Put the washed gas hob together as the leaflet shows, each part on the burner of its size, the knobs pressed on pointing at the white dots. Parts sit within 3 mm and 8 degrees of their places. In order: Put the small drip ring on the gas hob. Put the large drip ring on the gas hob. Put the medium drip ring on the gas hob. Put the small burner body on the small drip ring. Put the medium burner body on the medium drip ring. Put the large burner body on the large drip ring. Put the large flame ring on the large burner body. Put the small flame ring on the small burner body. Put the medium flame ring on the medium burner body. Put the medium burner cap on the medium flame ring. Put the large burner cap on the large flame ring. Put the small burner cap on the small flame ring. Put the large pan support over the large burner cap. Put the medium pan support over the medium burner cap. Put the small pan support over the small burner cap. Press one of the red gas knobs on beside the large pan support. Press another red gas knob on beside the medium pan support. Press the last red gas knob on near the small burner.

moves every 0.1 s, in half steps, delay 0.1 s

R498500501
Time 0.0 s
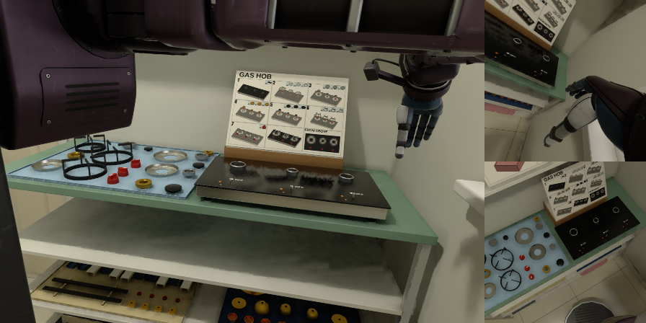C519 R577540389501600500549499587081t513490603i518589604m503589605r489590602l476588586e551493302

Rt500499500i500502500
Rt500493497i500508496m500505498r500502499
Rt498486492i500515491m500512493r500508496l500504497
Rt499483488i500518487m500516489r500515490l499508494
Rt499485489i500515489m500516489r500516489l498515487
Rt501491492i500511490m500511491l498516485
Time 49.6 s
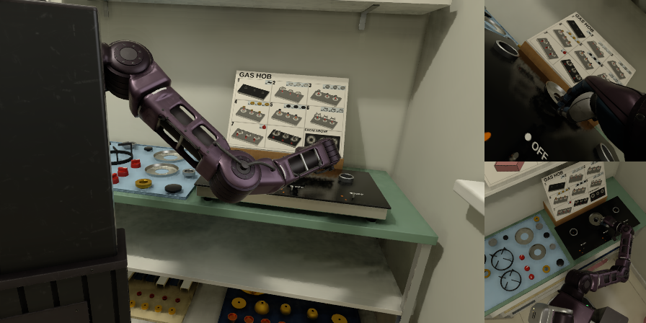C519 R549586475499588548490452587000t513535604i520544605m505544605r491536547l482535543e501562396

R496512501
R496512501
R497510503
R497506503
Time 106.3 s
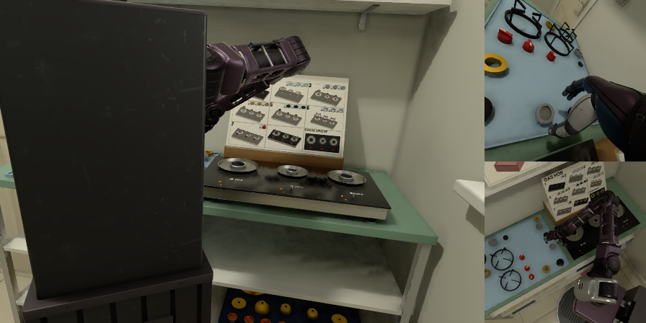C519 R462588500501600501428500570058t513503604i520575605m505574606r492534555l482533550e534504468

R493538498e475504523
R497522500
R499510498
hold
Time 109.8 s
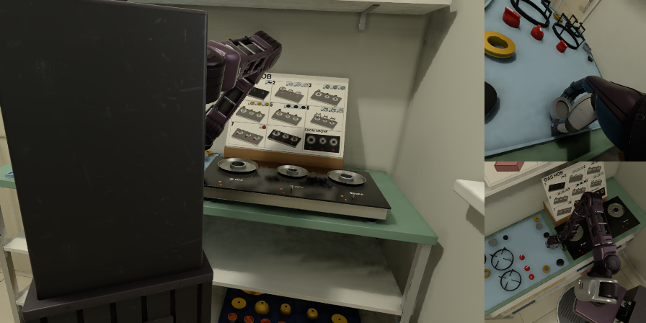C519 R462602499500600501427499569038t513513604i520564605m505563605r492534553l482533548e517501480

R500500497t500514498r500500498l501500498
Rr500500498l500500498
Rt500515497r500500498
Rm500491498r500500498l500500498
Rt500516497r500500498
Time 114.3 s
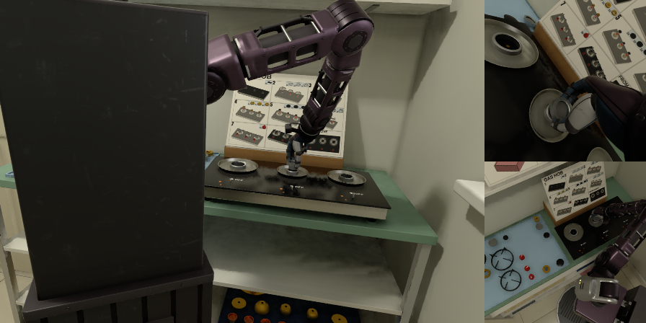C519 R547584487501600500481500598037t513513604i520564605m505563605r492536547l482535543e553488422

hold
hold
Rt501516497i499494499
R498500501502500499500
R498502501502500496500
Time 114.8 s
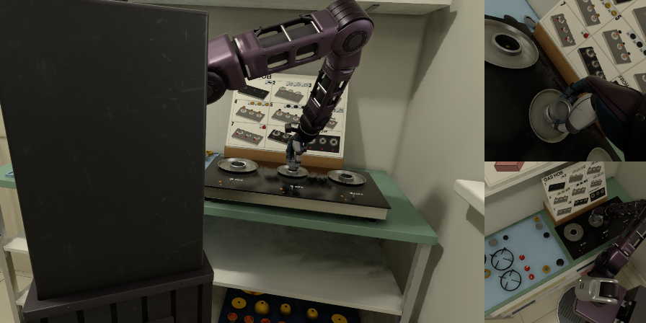C519 R547584487501600500481500598037t512513605i520563606m505563605r492536547l482535543e553488422

R497504503503500495500
hold
R497504503t502516497
R497506500
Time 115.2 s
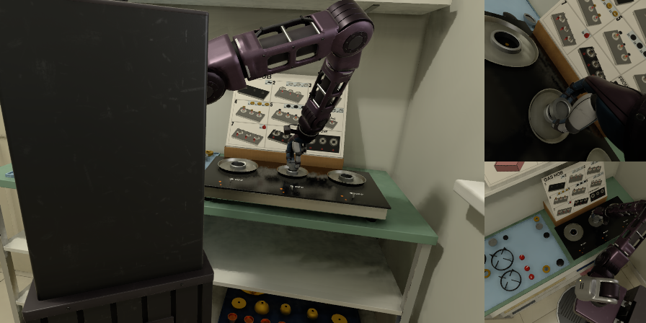C519 R547584488503600502481499598037t512513605i520563606m505563605r492536547l482535543e553489422

R497508500
R497508500
R497510500
R497510500
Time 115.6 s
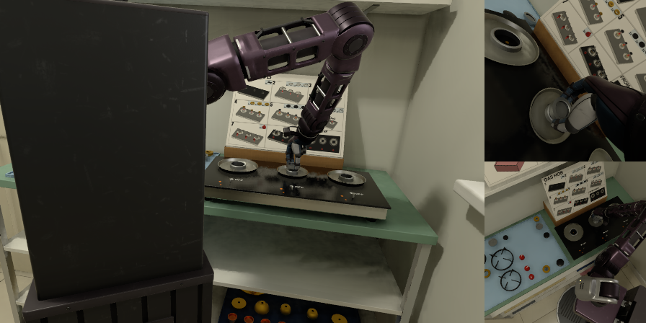C519 R547586488503600502481499598037t513513605i520563606m505563605r492536547l482535543e554490422

R497510500
R498508501
R498508501
hold
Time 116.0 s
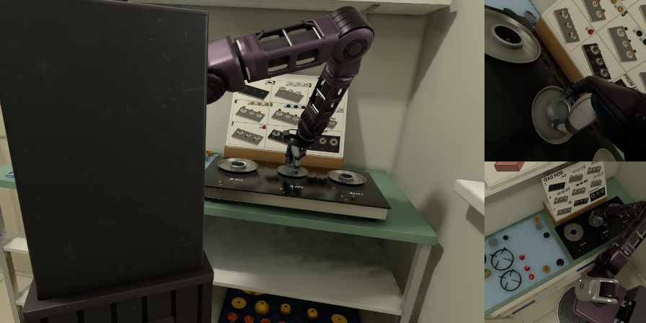C519 R547588488503600502481499598037t513513604i520563606m505562605r492536547l482535543e554492423

R497504500
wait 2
Rt501508499i500497499m500495498
Rt500500501i500499500m500499500
Rt500498500i500502500m500502500
Rt500496500i500504500m500504500
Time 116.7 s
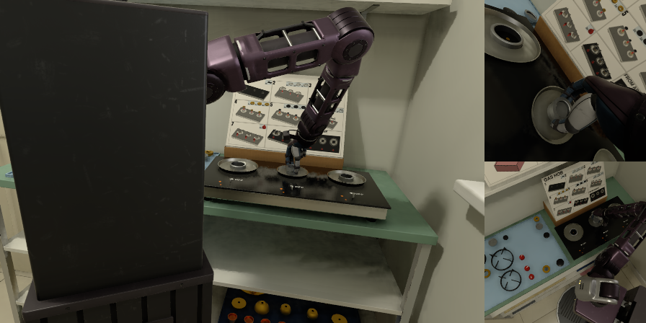C519 R547588488503600502481499598039t513512605i520564605m505563605r492536547l482535543e554492423

Rt500491499i500512500m500512500r500500501l500500501
Rt500491500m500512500r500497503l500499503
Rt500495500m500508500r500499505l500499502
Rt500499500i500502500m500502500r500499503l500498504
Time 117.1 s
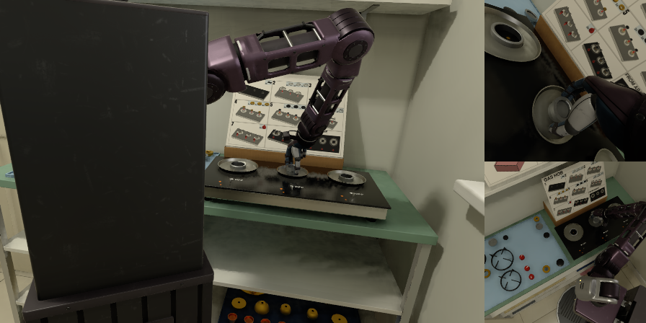C519 R547589488503600502481499598057t513504604i520574606m506573605r492535548l482535544e555492423

Rr500500502l500500503
Rt500501500r500500502
R498496501l500500501
R498490501r500500502l500500501
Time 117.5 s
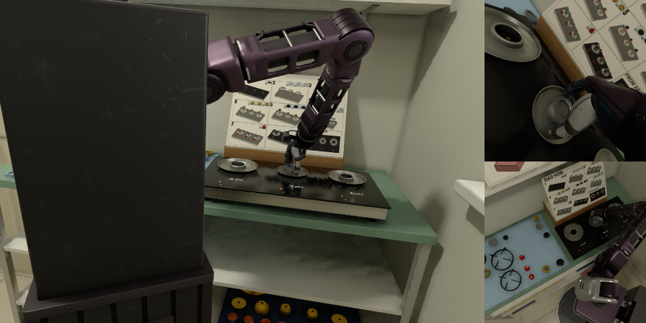C519 R547589488503600502481499598060t513503604i520576606m506575605r492534552l482534548e555492423

R498484501r500500503l501499502
R497478500
R497474500
R497472500
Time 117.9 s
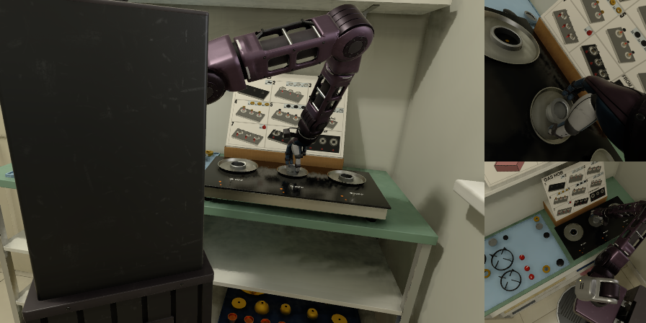C519 R547586488503600502481499598059t513503605i520576606m506575605r492534555l482533550e554490422

R497478500
hold
R497496500
hold
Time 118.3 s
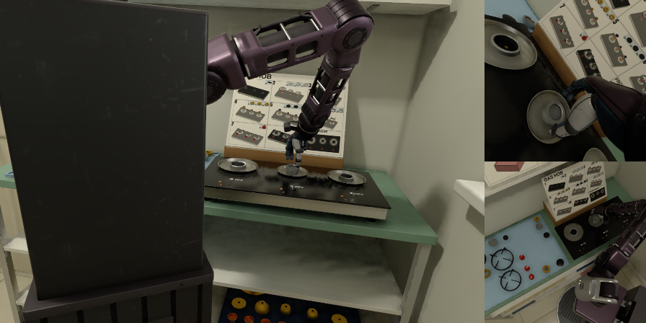C519 R547582488503600502481499598059t513503605i520576606m506575605r492534556l482533550e553487422

hold
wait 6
Re503508495
hold
Re505508491
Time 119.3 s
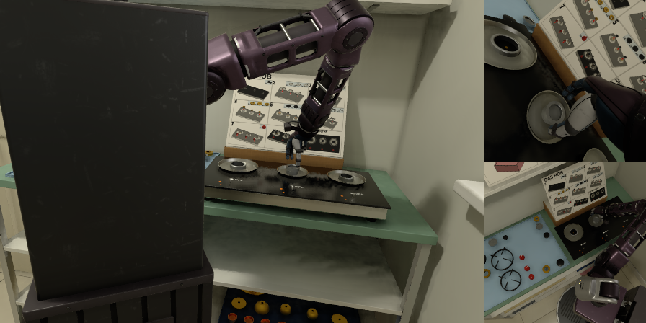C519 R547582488503600502481499598059t513503605i520576606m506575605r492534556l482533550e553487421

R498498501
hold
hold
hold
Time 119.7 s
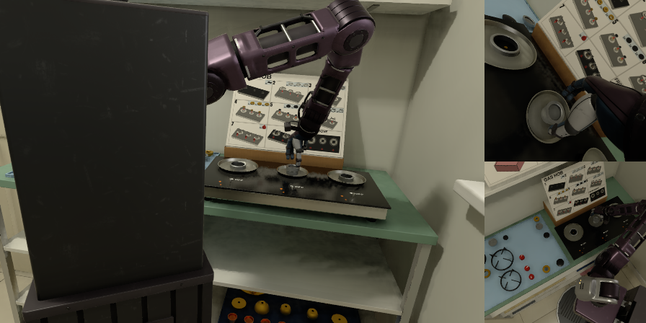C519 R547582488503600502481499598059t513503605i520576606m506575605r492534556l482533550e553488421

R493486498502500499500t500499500m500501500
R489472496
R479454494503498500500
R468444492504496502500
R456434490510494502500
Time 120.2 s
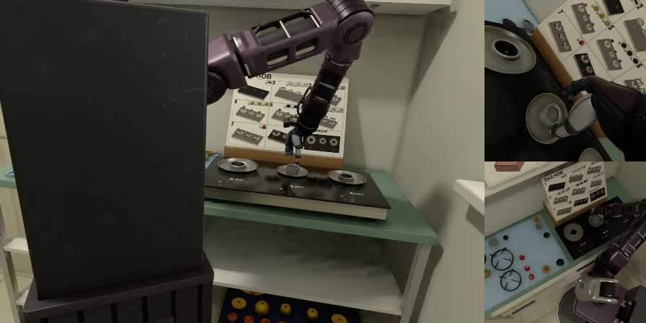C519 R546578487504600503480498598060t513503605i520576606m506576605r492534556l482533550e552484419

R447432489511494504500
R444436489515492506500
R448446490512492506500
R452456492512492506500
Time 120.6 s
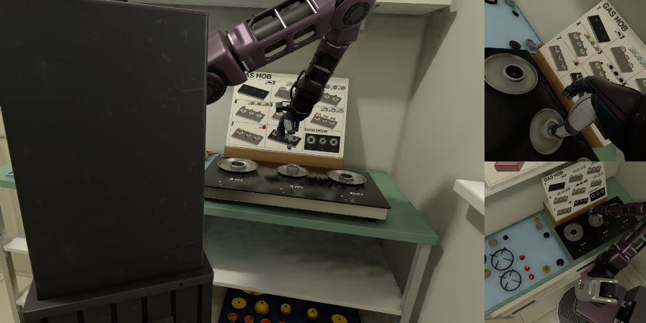C519 R537565485501600510477491597060t513503605i520576606m506576605r492534556l482533550e548476412

R458468496509494505500
R466476497508496504500
R475482497505496503500
hold
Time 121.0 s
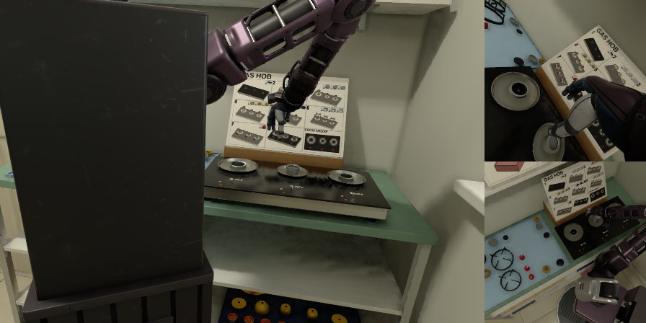C519 R529558484498599517473483595060t513503605i520576606m506576605r492534556l482533550e546474406

R492496499
hold
hold
hold
hold
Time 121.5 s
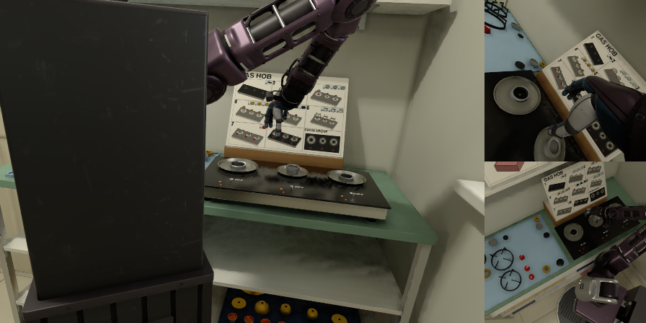C519 R528557484497598518472482594060t513503605i520576606m506576605r492534556l482533550e546474404

R497500503
hold
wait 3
R495500504502500499500
R489500512504498499500
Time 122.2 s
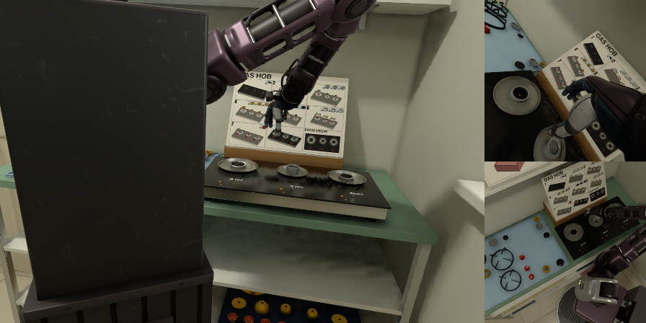C519 R528557484497598518472482594060t513503605i520576606m506576605r492534556l482533550e546474405

R476498527508492501500
R458498547515486503500
R442496568523482502500e522536549
R423494583530480502500e525546565
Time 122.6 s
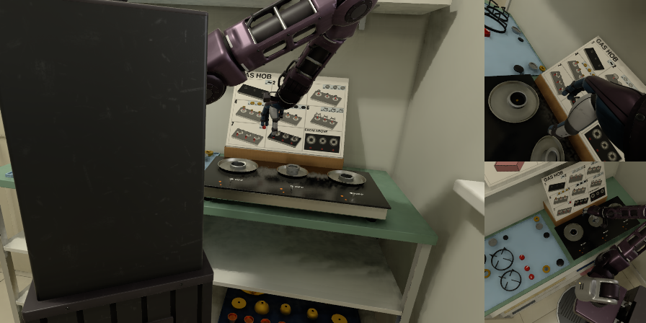C519 R524556488495597523468477592060t513503605i520576606m506576605r492534556l482533550e548476408

R408490593534480503500
R398486596538484505500e525572585
R389484598539488507500e522590590
R388484594538494508500
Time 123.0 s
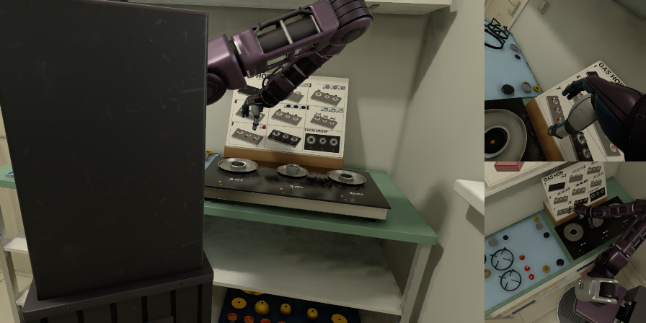C519 R508555506489590541458458580060t513503605i520576606m506576605r492534556l482533550e552485423

R389486588533500509500e505616594
R395490578528508508500
R404496566518514506500
R417510550505518503500
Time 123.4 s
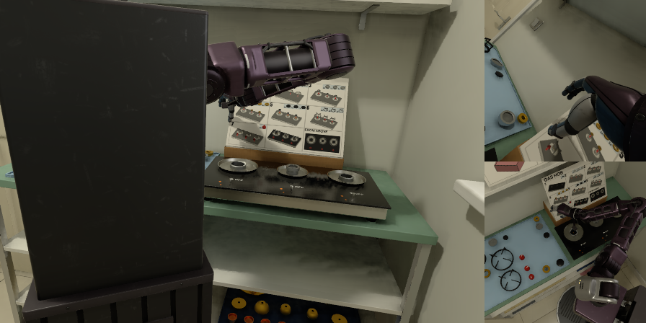C519 R488552523484579559460440569060t513503605i520576606m506576605r492534556l482533550e553506440

R427518534494518502500e461632560
R436528519486514501500e454626548
R446538503477510501500e450620533
R451542494473506499500e448606525
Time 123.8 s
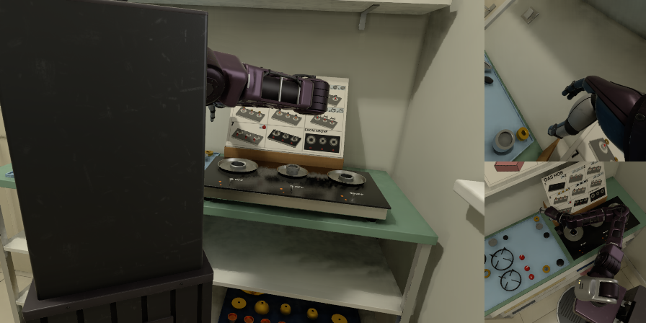C519 R474555531489580559469441574060t513503605i520576606m506576605r492534556l482533550e546530453

R455544483469502497500e447594515
R460540479470496498500e449582508
R467534475473494499500e457566501
R474528477479492499500e466552499
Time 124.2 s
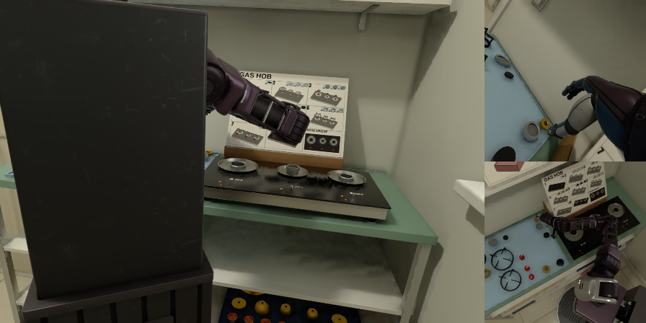C519 R465563528491590543470456585060t513503605i520576606m506576605r492534556l482533550e536549456

R479520481484494500500e475536497
R488510489492496499500
R493502495
R497500497
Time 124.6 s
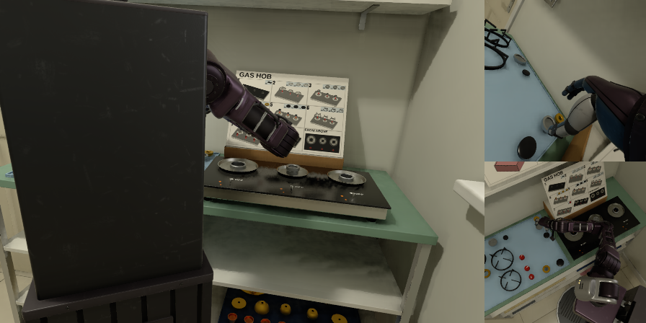C519 R461568525489594532466466588060t513503605i520576606m506576605r492534556l482533550e531557456

hold
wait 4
R500498497
hold
hold
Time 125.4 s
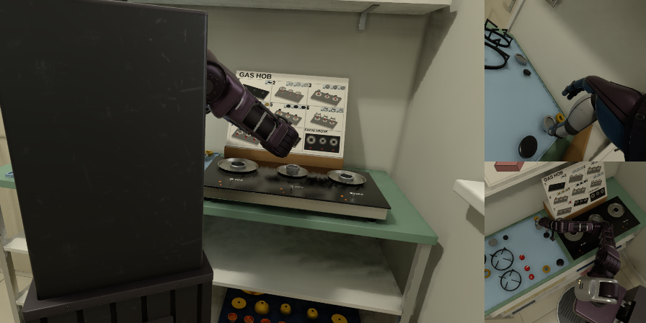C519 R461568524490594532466466588060t513503605i520576606m506576605r492534556l482533550e531557456

hold
R499504508496500498500t500499500i499502500m500502500
R502510519490500498500
R504516533485500494500
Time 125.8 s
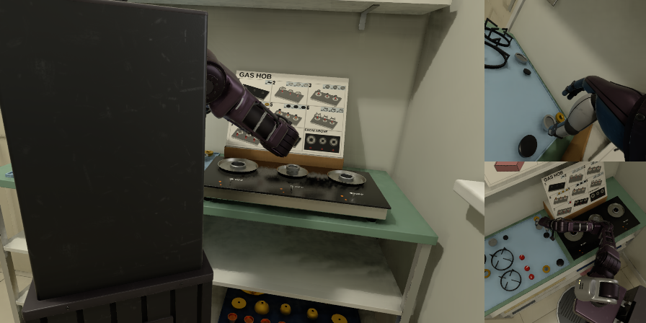C519 R462569525490595530466468588062t513502605i520576606m506577605r492534556l482533550e531556456

R507522543481500492500t500499500
R510534556477500491500
R514550568473500489500
R515560565474500490500
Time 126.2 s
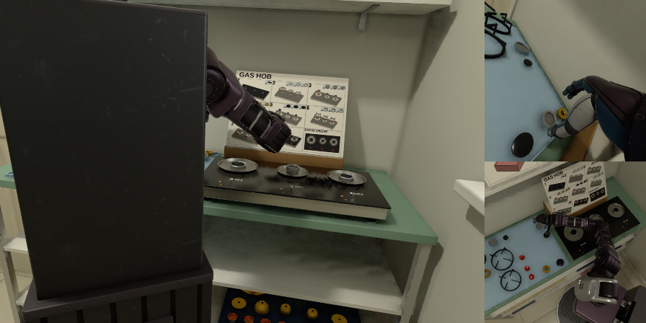C519 R464574534495598517464482592064t513501605i519577606m506578605r492534556l482533550e526555462

R513566557478500492500
R510566541485500494500
R507562531491500495500
R504556517495500497500
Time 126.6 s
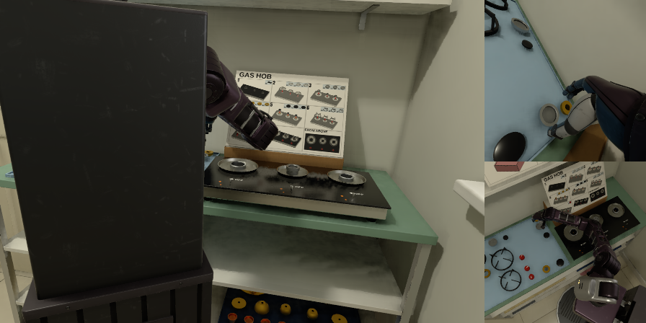C519 R467587544500600503464497593064t513501605i519577606m506578605r492534556l482533550e518556468

R500546510
R498536501
R499524498
R499512498
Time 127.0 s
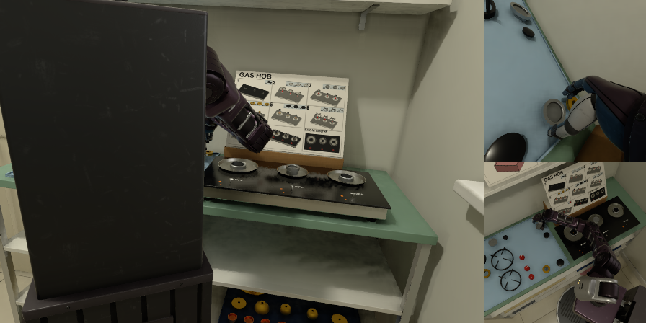C519 R467596546501600501463500593064t513501605i519577606m506578605r492534556l482533550e514558468

hold
hold
hold
R497504497
R497510497
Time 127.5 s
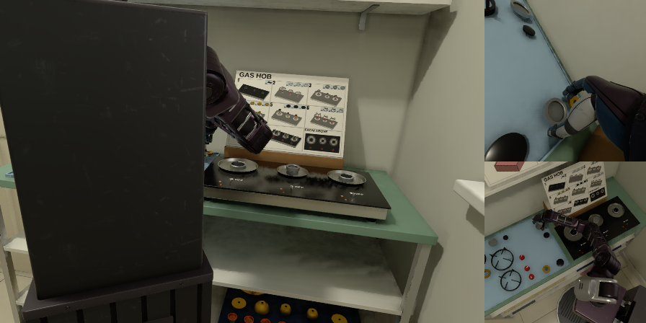C519 R467597546501600501464499593064t513501605i519577606m506578605r492534556l482533550e514559468

R497516497
R500518497
R500516497
R497510497
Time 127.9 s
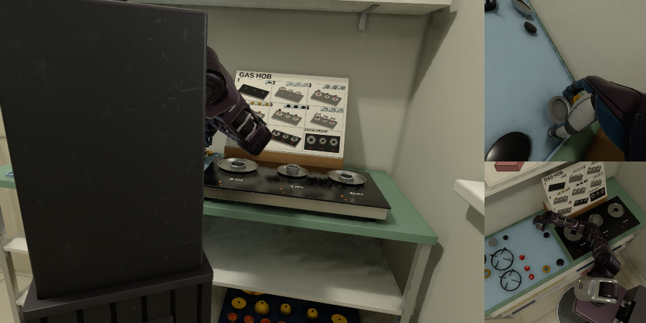C519 R467600546501600501464499593064t513501605i519577606m506578605r492534556l482533550e514560468

R497504497
hold
hold
hold
Rt500505500i500497500m500495500
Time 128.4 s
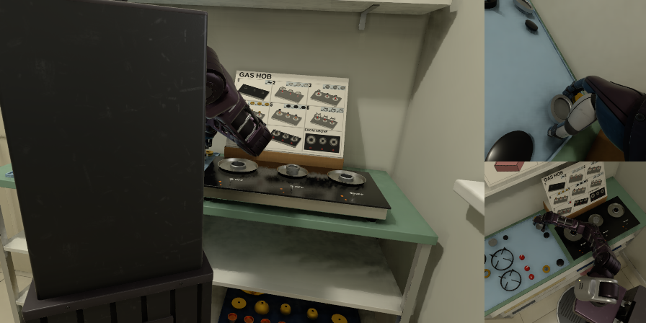C519 R467601546501600501464499593064t513501605i519577606m506578605r492534556l482533550e514560467

hold
Rt500505500m500495500
Rt500504500i501497500m500495500
Rt500504500m500495500
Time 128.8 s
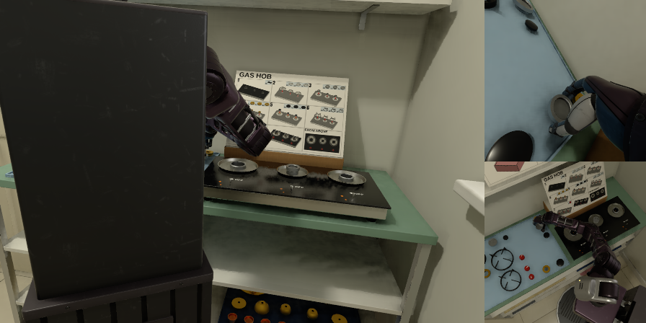C519 R467601546501600501464499593055t513506605i519575606m506573605r492534556l482533550e514560467

Rt500504500i500497500m500495500
Rt500504500i500497500m500495500
Rt500499500i500497500m499500500
R499500498i500496500m500501500
hold
Ri500496500
Rt500505500i500499500m500498500r500500499
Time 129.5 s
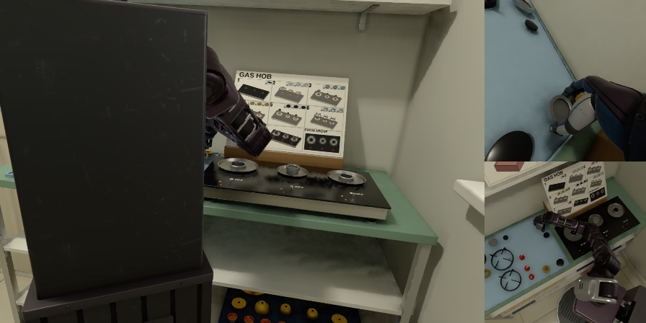C519 R467601546501600501464499593049t513507605i520568606m505570605r492534556l482533550e514560467

Rt500511499i499497499m500495499r500500498l500500498
R499496498t501517498i499494499m500492498r500500497
R499486498i499493499
R499472498t501516498i499491499m500491498r500500498l500500498
R500454497r500500498
R502436493m500491499r500500498l501500498
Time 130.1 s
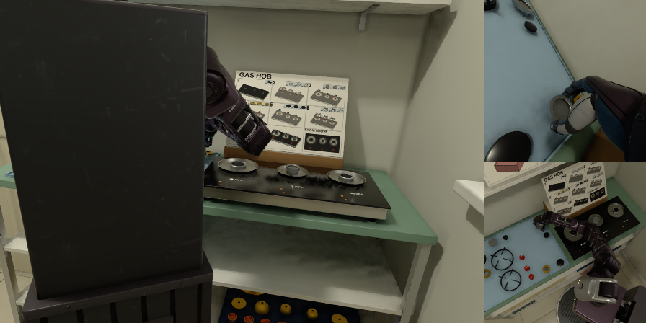C519 R467599546501600501464499593046t513510604i520568605m505568605r492534553l482533548e514560467

R509420482503500500500r499500498l501501498
R515410467506498501500e550462495
R520416442510498502500r500500498l500500498e576456476
R525432417512498506500
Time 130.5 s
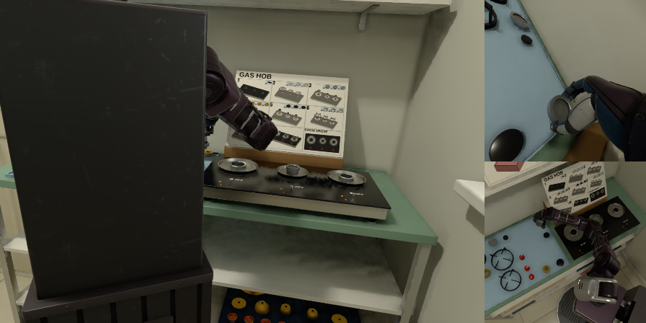C519 R468586543501600503463497593045t513510604i520568605m505568605r492534550l483534546e519555468

R536456398513498507500r500501498l500500498
R545474394513500507500
R553486403512500506500
R555492419510502502500e589372432
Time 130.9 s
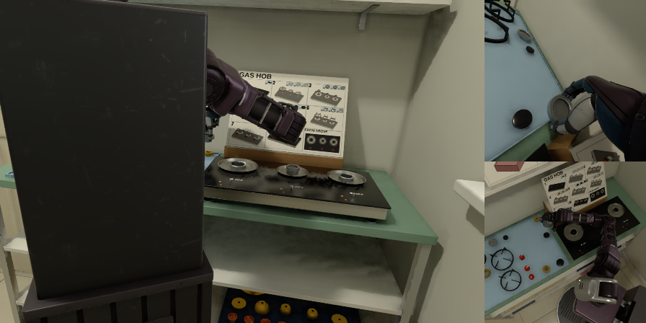C519 R475576527497599513463487592045t513510604i520568605m505568605r492534548l482534544e538546456

R557494433508502501500i500492499r500501499l500501500
R556496442505502503500
R557496446503502503500e503298485
R572496449500504503500
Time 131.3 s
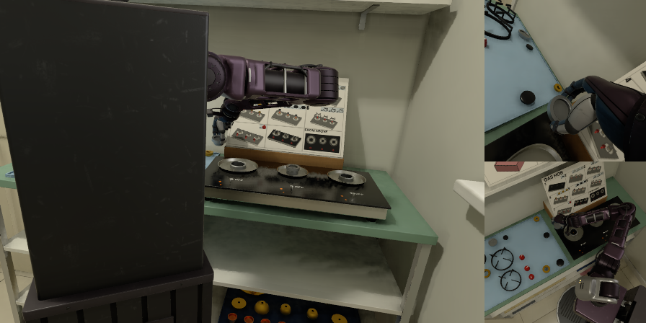C519 R486575514496598520465480592045t513510604i520568605m505568605r492535548l482534543e551514447

R590498452501510502500
R606502452500512500500
R610502454497512500500
R611500459497512500500
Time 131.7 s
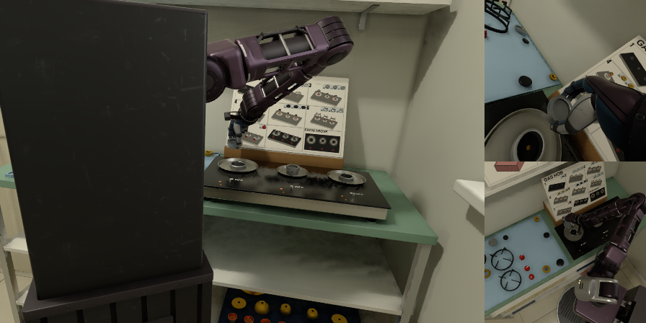C519 R502574505495598521470478593045t513510604i521567605m505567605r492535547l482535543e551493438

R612502463496514498500
R610502464496516498500
R613504465493516498500
R612502466493516498500
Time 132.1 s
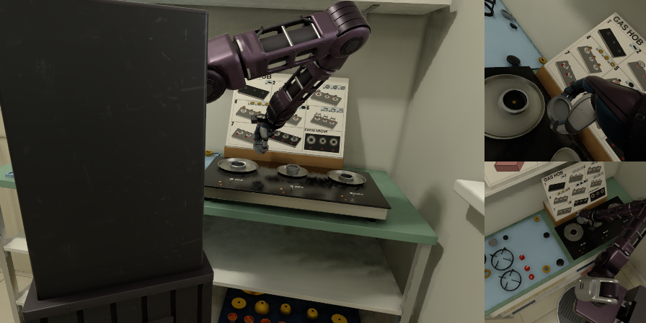C519 R524574497497598520478480595045t513510604i521567605m505567605r492535547l482535543e553489424

R610500467493518498500
R610500470492518499500
R611502474490520498500
R612504476489520499500
